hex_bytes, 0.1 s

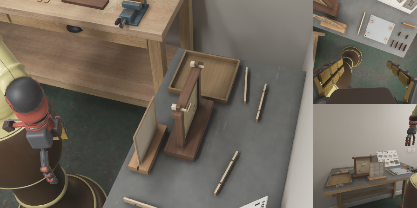R -362 956 612, 0 100 0, 3 0 -100, 132. Camera 1355, -7 77 64, 100 9 0

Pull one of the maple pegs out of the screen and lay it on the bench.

7FE7FC7FB8018018024DA
